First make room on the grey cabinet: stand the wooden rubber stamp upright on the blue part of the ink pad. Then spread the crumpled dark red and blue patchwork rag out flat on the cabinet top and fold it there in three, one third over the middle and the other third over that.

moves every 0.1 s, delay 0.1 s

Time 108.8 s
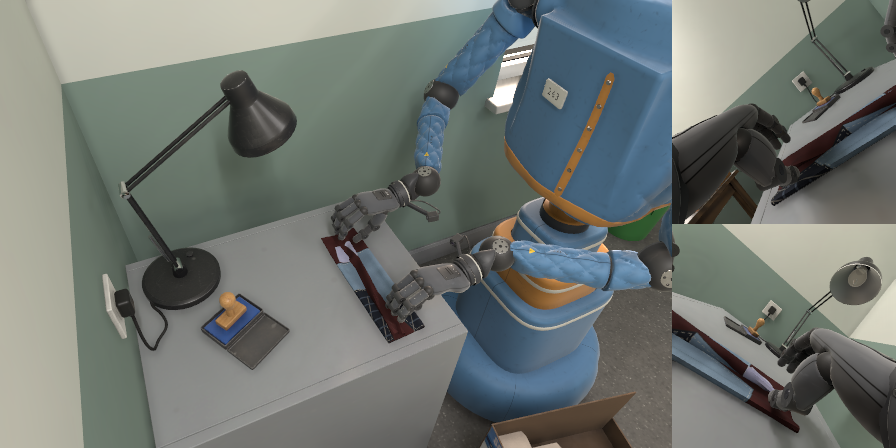C544 R511693446442577474430436468038t517520623i526574625m506574625r485574621e573654542 L536693395442577472569564533038t517481624i526426625m506426624r485426621e657663397

R516489507501502496500 L515489507502500496500
R512480505503504492500 L512480505504500492500
R510473504505506488500e491495498 L510473504506500488500
R509471503506506486500 L508471504506500487500
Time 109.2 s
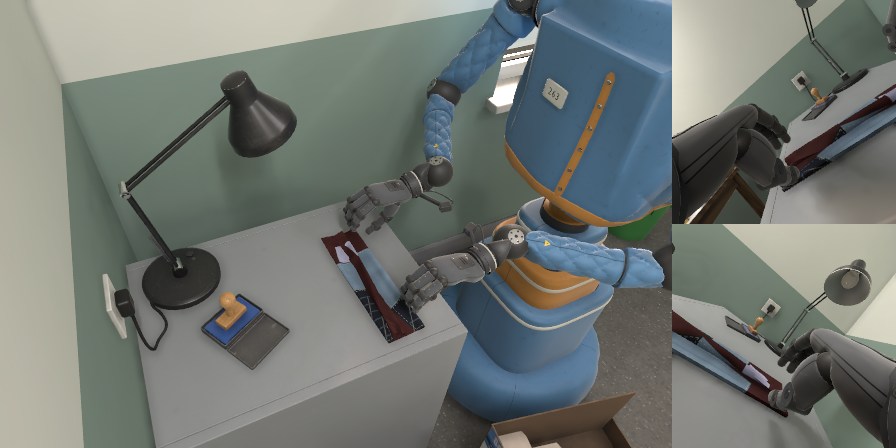C544 R518688450445581477425441469038t517520623i526574625m506574625r485574621e575655546 L543688398447581474572559535038t517481624i526426625m506426624r485426621e662663396

R505481501504503491500 L505481503503500491500
R502493500 L502493502501500497500
L501498501
hold
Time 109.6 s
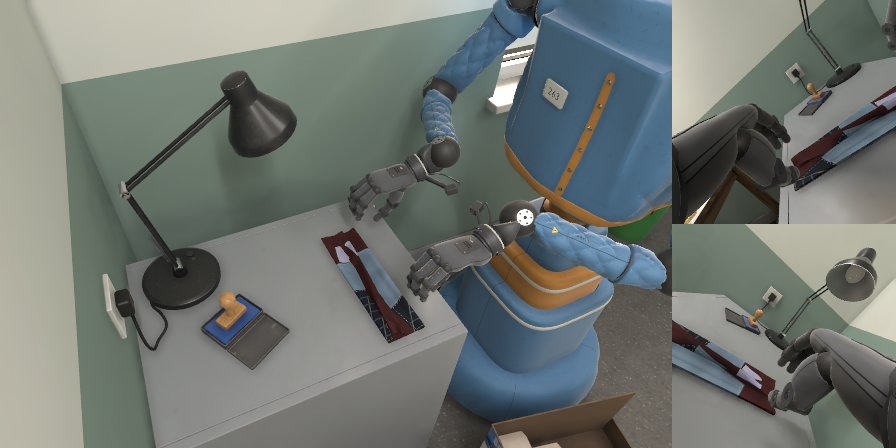C544 R520681451456588484417453470038t517520623i526574625m506574625r485574621e572653544 L546681399458588479579547538038t517481624i526426625m506426624r485426621e660662393

R499499499500500499500t500502500i500497500m500497500r500497500 L498499499500500499500t500497500i500505499m500502500r500503500
R489501493503497494500t500505500i500495500m500495500r500495500 L487501497502502494500t500495500i499507499m500505500r500505500e480494491
R479503486505493490500i500495500m500495500r500495500 L475503495504504489500t500495500
R474504483506492488500t500504500i499495500m500495500r500495500 L468504494505505487500t500495500i500504500m500505500r500505500
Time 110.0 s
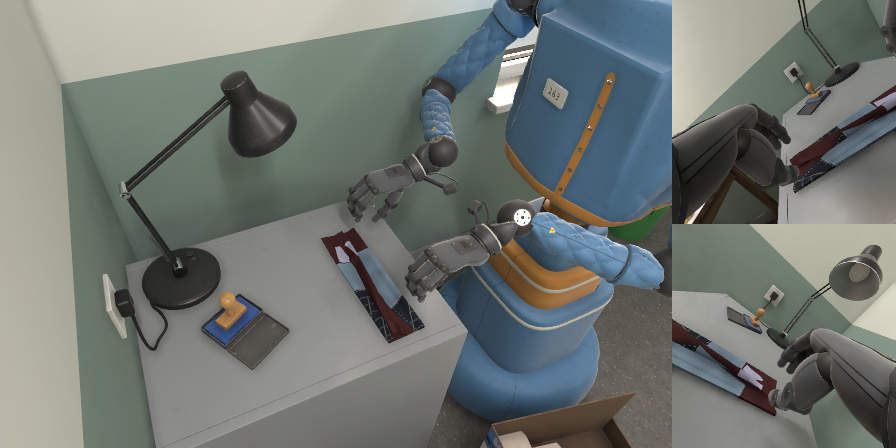C544 R518681450459590485416457468034t517521623i526572625m506572625r485572621e570652543 L544681399461590481582544538033t517478624i526430624m506428624r485428621e656661391

R474504483506492487500t500504500i499495500m500495500r500495500 L468504495506506487500t500496500i500504500m500505500r500505500
R475503483506492487500i499495500m500495500r500495500 L469503494505506487500t500496500m500505500r500505500
R475503483506492487500t500504500i499494500m500495500r500495500 L470503494505505487500t500496500i500504500m500505500r500505500
R475504483506491487500t500504500i499494500m500495500r500495500 L471504494505505487500t500495500i500504500m500505500r500505500
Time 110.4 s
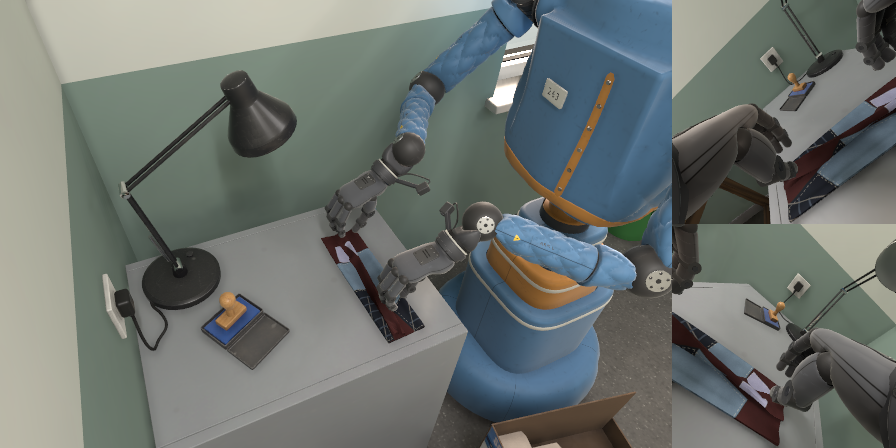C544 R507684442479597491414477454023t517526624i525566625m506566625r486566621e560645534 L530684396479597491591523533022t517473624i525435624m506435624r486434621e638654388

R477505485505492488500t500504500i499494500m500495500r500495500 L473505495505505488500t500495500i500504500m500505500r500505500
R486509490503495493500t500504500i500495500m500495500r500495500 L482509497503503492500t500495500i500504500m500505500r500505500
R494514496t500504500m500496500e497495487 L492514499t500495500i500504500m500504500
R499518499500500500500t500504500 L499518500t500495499i500502500m500501500
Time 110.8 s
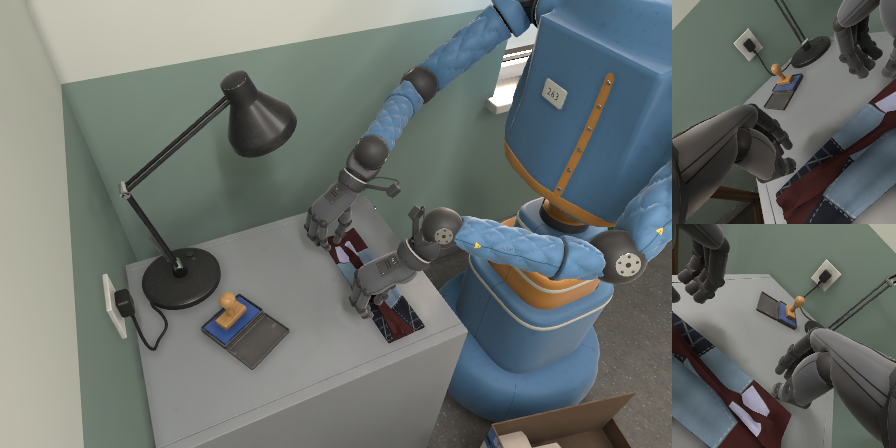C544 R498688435496600498417496444012t517531624i525559625m506560625r486560621e554637522 L519688394496600499596504528011t517468624i525440624m506441625r486440621e622646389

R500517500t500504500 L501517500t501486495i499507497m500504498r500501500
R505513502t500505499i500497499m500498499 L504513502t500497499i500501500m500501500
R508507504499500501500t500502500i500500499m500499500 L508508503500500502500t501492497i500505499m500503499
R511503505499500502500m500501500 L511503504t502488496i499507498m500504499
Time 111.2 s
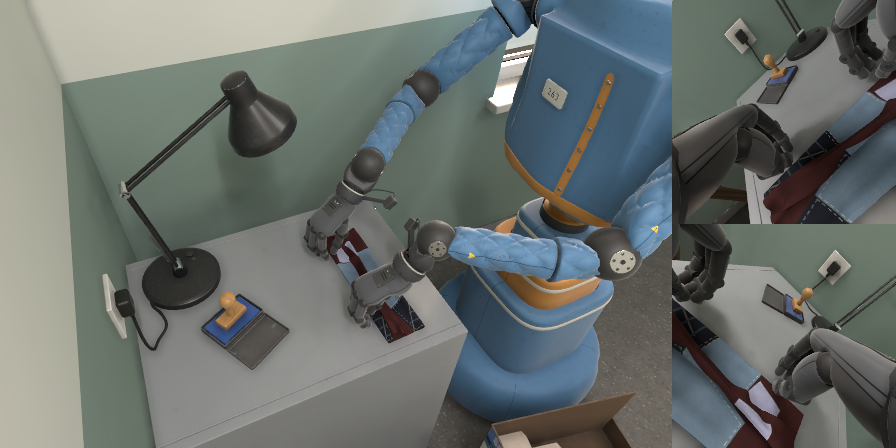C544 R498696435497600498418496444005t517535623i524557625m506557625r486558621e555638520 L519696394496600499596504528000t517458621i524445623m506444624r486442621e622647391

R512501505t500496500i500505500m500504500r500503500 L512501504499500501500t502486495i499508497m500504498
R508501504501500498500i500505501m500505500 L508500503500500498500t501494497i500504498m500501499r500499500
R503500502504500494500r500503500 L504501502502500493500t500505501i500498500m500496501r500498500
R502500500505500492500 L501500501502500491500t500512503i501494501m500493502r500497500
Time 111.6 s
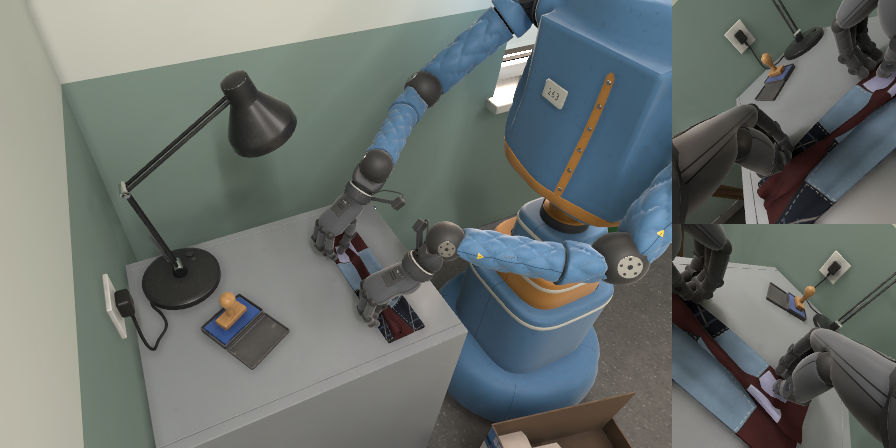C544 R502697437496600498418496444009t517534623i525559624m506560624r486560621e556641523 L523697396496600499596504528000t517455621i524445624m506446623r486442621e626649390

R502500500505500492500t500497500i500503500m500503500r500503500 L502500501502500491500
R503500502505500493500 L503500501502500492500t500511502i501493501m500493501r500496500
R503500502504500495500t500497501i500503500r500503500 L504500501502500494500t500505501i500497500m500497500r500498500
R504500502501500498500t500496500i500503500m500503500r500504500 L504500501t500507500i501494500m500494500r499494500
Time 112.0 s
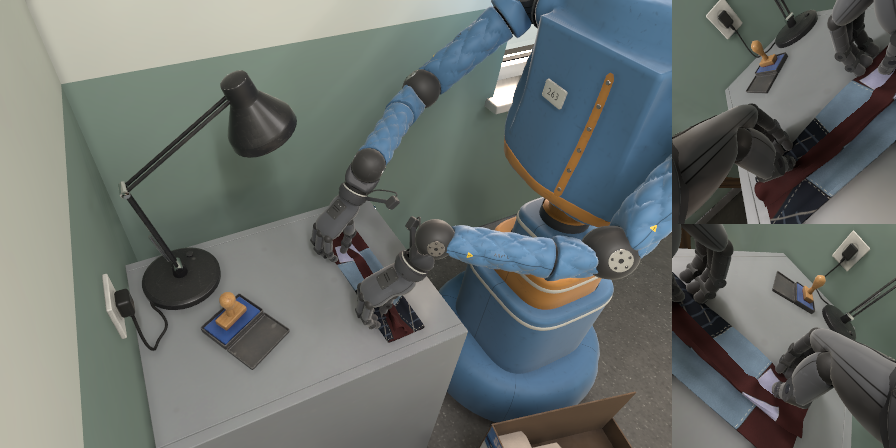C544 R503698437508600505418510444015t517531623i525563625m506563624r486563621e555637519 L524698396509600502596491528011t517466623i525439624m506439625r486439621e621646391

R505500503499500501500i500504500 L505500502500500501500t500502500i500496500m500498500r500498500
R504500503499500502500t500495500i501507500m500505500r500505500 L506500502499500502500t500506500i501491500m500493500r499494500
R504500503499500502500t500498500i500505500m500502500r500502500 L505500501499500502500t500502500i501494501m500496500r500498500
R504500503t500495500i501508500m500505500r500505500 L504500501500500502500t500507500i501490500m500491500r499493500
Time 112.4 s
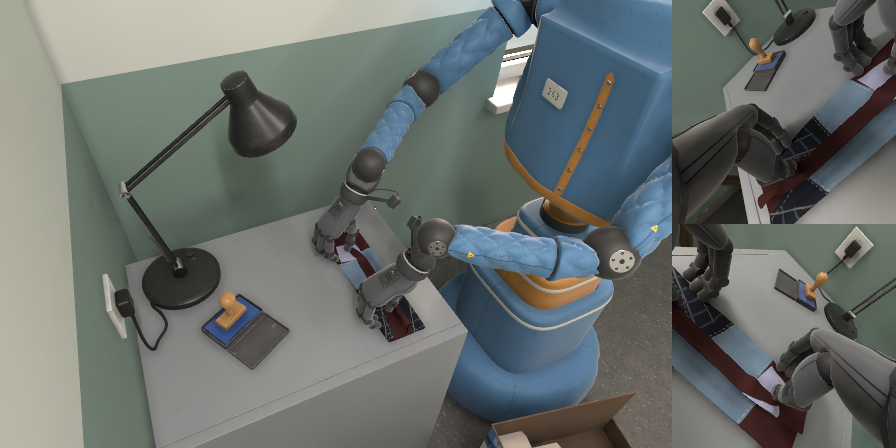C544 R504698438508600505418510444023t517527623i525567624m506566624r486567621e555638520 L525698397510600503596490528021t517471623i525434624m506435625r486435621e622647391

R504500503499500501500t500497500i501506500m500503500r500502500 L504500501t500503500i501494501m500495500r500497500e503501496
R504500502t500493500i501509500m500506500r499506500 L505500501499500501500t500507500i501490500m500491500r499493500e503500496
R503500502500500501500t500497500i501506500m500504500r500503500 L504500501499500501500t500503500i501493500m500494500r500497500
R504500503500500501500t500494500i501509500m500508500r499506500 L504501501500500501500t500507500i501490500m500494500r499494500
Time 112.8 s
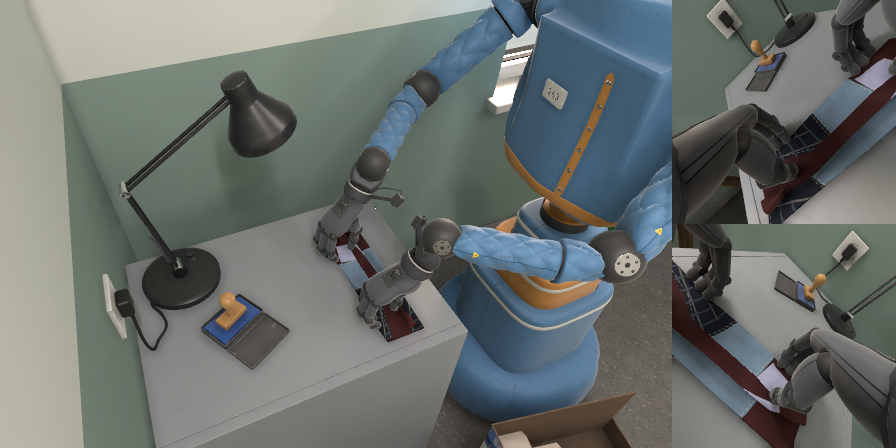C544 R506698439507600504418508444033t517523623i526573624m506571624r485571621e555639522 L526698398507600502596492528034t517477623i526427624m506427624r485429621e624648389

R504500503500500501500t500497500i501506500m500506500r500503500 L505500500t500504500r500497500
R504500502t500493500i501509500m500509500r499506500 L505500501500500501500t500507500i501491500m500494500r499494500
R503500502t500496500i501506500m500506500r500503500 L504500501t500504500m500496500r500497500
R504499502499500501500t500493500i501509500m500509500r499506500 L504500501t500506500i501492500m500493500r499494500
